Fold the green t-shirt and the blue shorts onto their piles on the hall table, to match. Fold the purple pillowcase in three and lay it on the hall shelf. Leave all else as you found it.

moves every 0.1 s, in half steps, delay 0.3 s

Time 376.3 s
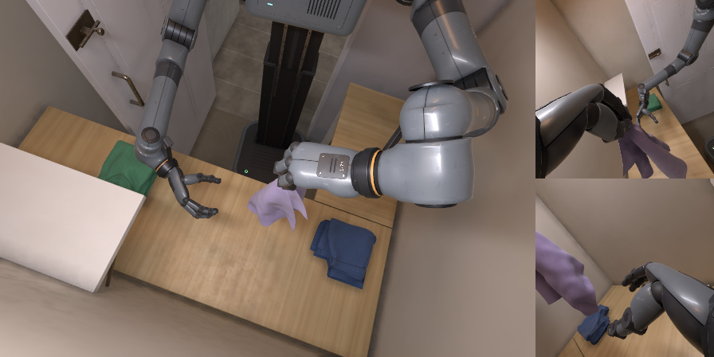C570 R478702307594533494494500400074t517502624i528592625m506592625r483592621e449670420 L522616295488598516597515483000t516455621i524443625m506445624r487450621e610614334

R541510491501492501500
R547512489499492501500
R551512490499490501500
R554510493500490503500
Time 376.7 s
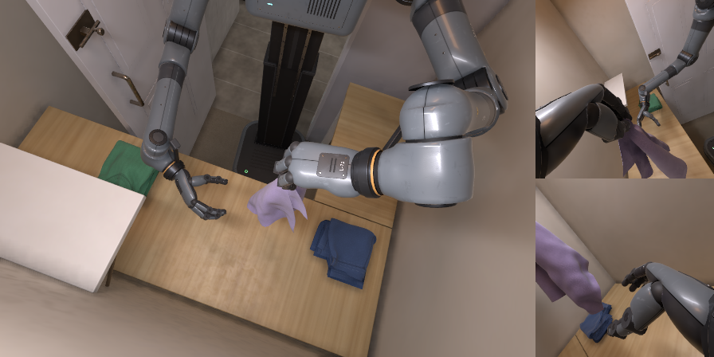C570 R484702306594534498497500400074t517502624i528592625m506592625r483592621e451670419 L522616295488598516597515483000t516455621i524443625m506445624r487450621e610614334

R551508493500492503500
R548510493500492503500
R543512493500492503500
R536510491500494500500
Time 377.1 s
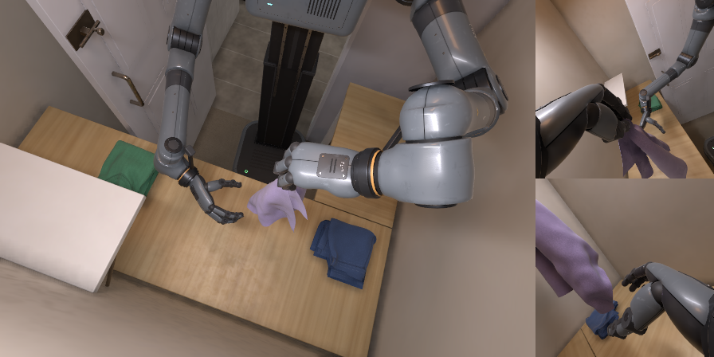C570 R495703304594535504505500400074t517502624i528592625m506592625r483592621e453671415 L522616295488598516597515483000t516455621i524443625m506445624r487450621e610614334

R527508494500496500500
R519506496
R508508500500498500500
hold
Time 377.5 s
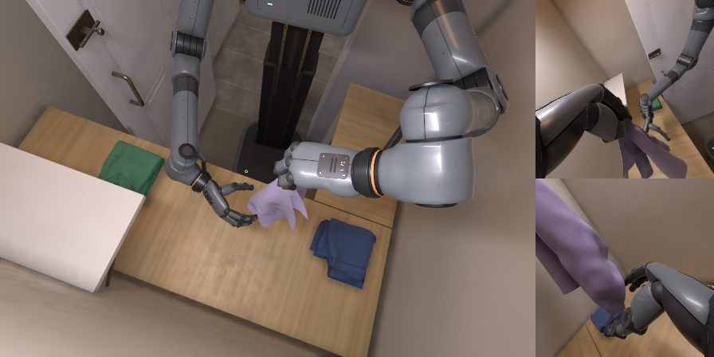C570 R504703303593536510510500401074t517502624i528592625m506592625r483592621e456671411 L522616295488598515597515483000t516455621i524443625m506445624r487450621e610614334

hold
hold
hold
Rt500503500i500495500m500495500r500495500
R500506500
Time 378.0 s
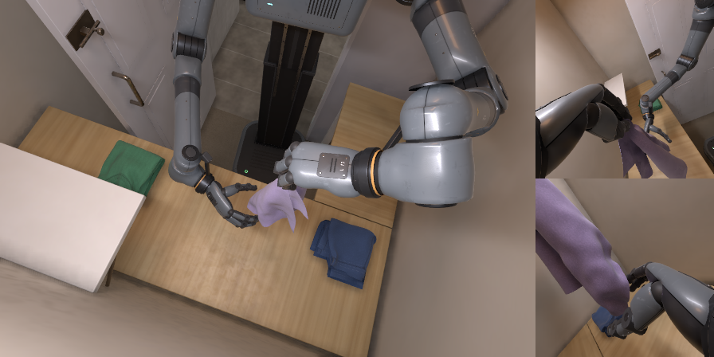C570 R506703303593536511511500401074t517502624i528592625m506592625r483592621e457671409 L522616295488598516597515483000t516455621i524443625m506445624r487450621e610614334

Rt500503500i500495500m500495500
Rt500503500r500498500
Rt500502500i500498500m500499500
Rt500509500i500494500m500497500
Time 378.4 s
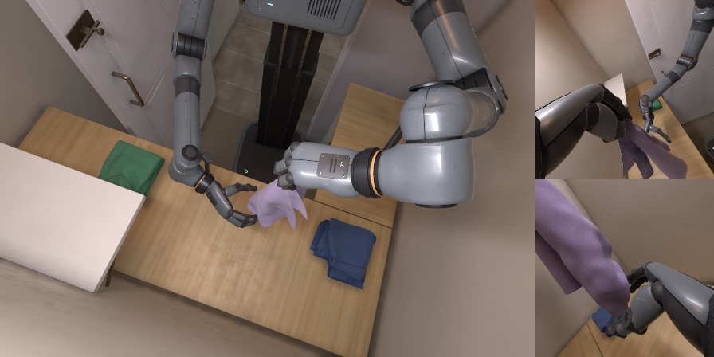C570 R506703302593536511511500401067t517504624i527587625m506587625r484587621e457671409 L522616295488598516597515483000t516455621i524443625m506445624r487450621e610614334

Rt500499500i500499500m500499500
Rt500499500i500502500m500501500
Rt500502500i500497500m500495500r500495500
Rt500503500m500495500
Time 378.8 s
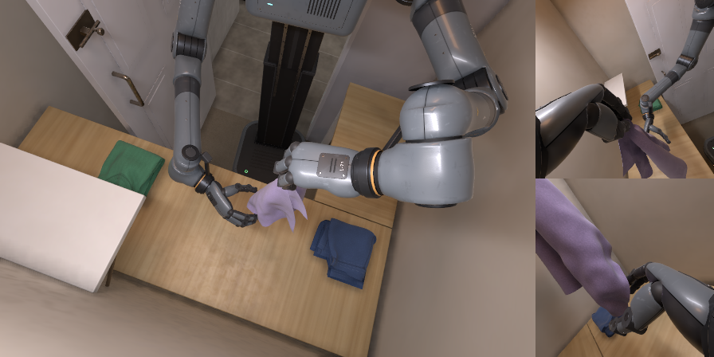C570 R506703302593536511511500401060t517508624i527583625m506585625r484586621e457671409 L522616295488598516597515483000t516455621i524443625m506445624r487450621e610614334

Rt500503500r500495500
Rt500503500
hold
Rt500501500i500499500m500499500
Rt500506499i500496499m500497499
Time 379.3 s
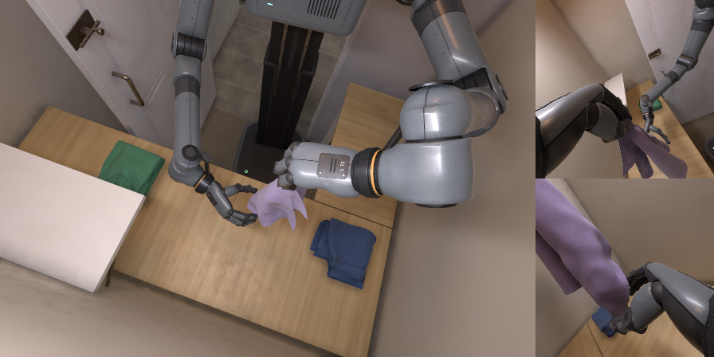C570 R506703302593536511511500401053t517511624i527580625m506581625r484581621e457671409 L522616295488598516597515483000t516455621i524443625m506445624r487450621e610614334

Rt500501500i500499500m500499500
Rt500508499i500496500m500497500r501494500
R499506501t500501500i500499500m500498500r500498500
Rt500504500i500496500m500495500r500495500
Rt500508499i500495500m500497500
Rt500501500i500499500m500499500r500498500
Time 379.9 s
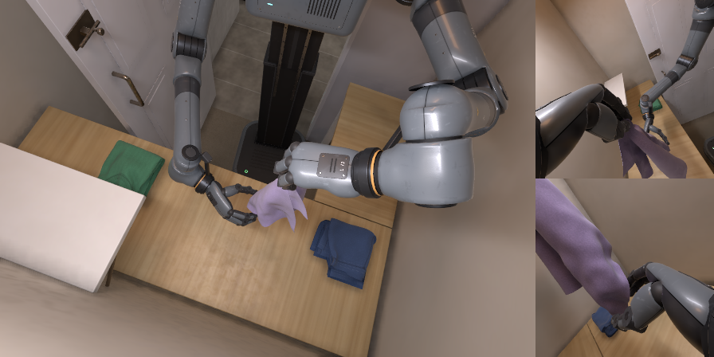C570 R506703302593536511511500401044t517517623i526576625m506578624r485577621e457671409 L522616295488598516597515483000t516455621i524443625m506445624r487450621e610614334

Rt500505500i500497500m500498500r500499500
Rt501511498i500494499m500495499r501493500
Rt500503500i500496500m500496500r500495500
Rt500501500i500497500m500496500r500495500
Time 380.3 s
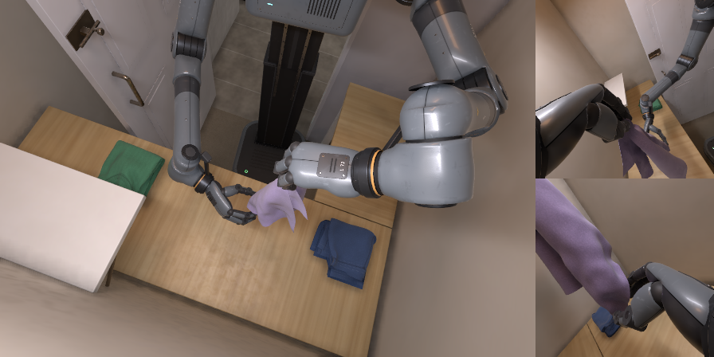C570 R506703303593536511511500401036t517521623i526573624m506574624r485575621e457671410 L522616295488598516597515483000t516455621i524443625m506445624r487450621e610614334

R500506500i500500501m500501500
Rt501510498i500495499m500498499
Rt500499500i500499500m500500501
Rt500506499i500495499m500497500
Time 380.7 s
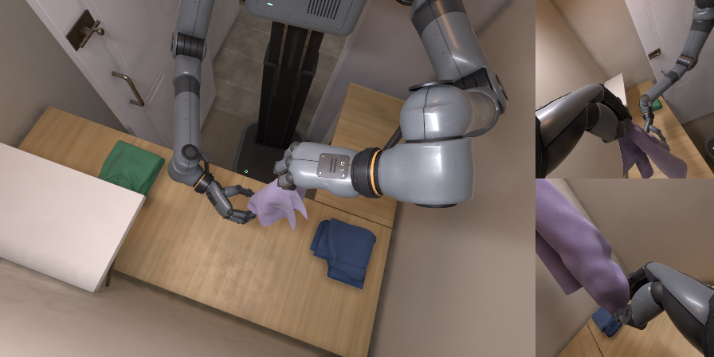C570 R506703303593536511511500401026t517526623i525568624m506570624r486568621e457671410 L522616295488598516597515483000t516455621i524443625m506445624r487450621e610614334

Rt499495502i500502501m500499501
Rt499500501i500497500m500495500r500495500
Rt500501501i500497501
R500506500t500504500m500495500r500495500
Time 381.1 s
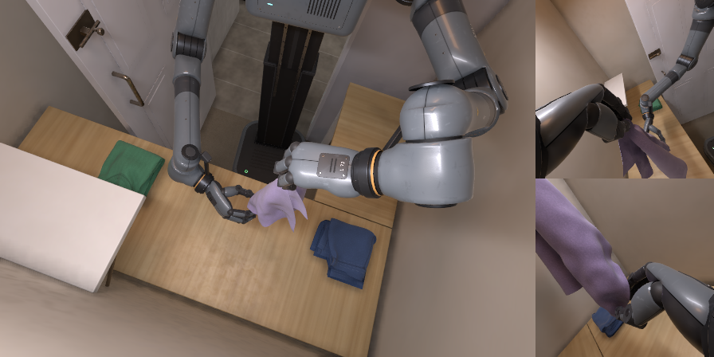C570 R506703303593536511511500401019t517531622i525565624m506568624r486568621e457671410 L522616295488598516597515483000t516455621i524443625m506445624r487450621e610614334

Ri500499500m500499500
Rt501511497i500494498m500496499
Rt500501500i500498500m500499500
Rt500505498i500495499m500498499r500494500
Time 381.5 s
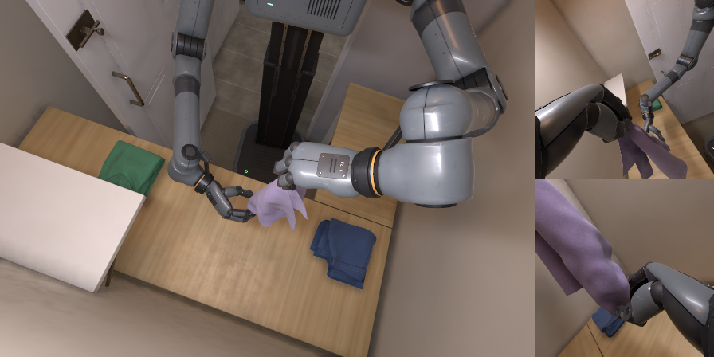C570 R506702302593536511511500401015t517532623i525562625m506563625r486563621e457671410 L522616295488598516597515483000t516455621i524443625m506445624r487450621e610614334

Rt499499502i500498501m500496501r500495500
Ri500496500r500495500
Rt500500501i500497500m500496500r500494500
Rt500505500i500495500m500494500
